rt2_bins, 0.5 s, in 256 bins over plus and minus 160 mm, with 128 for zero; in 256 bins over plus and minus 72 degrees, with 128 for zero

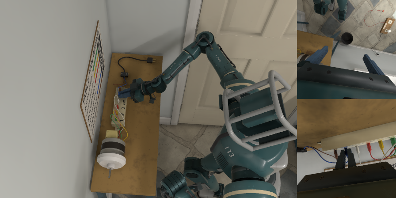R 573 -323 50, 87 0 -49, 0 100 0, 9. L 335 247 261, 0 0 -100, 0 100 0, 110. Base. Camera 406 554 1405, 2 -54 -84, -100 -6 2

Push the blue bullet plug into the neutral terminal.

0 128 128 133 128 128 128 255 128 128 128 128 128 128 0 128 128 128
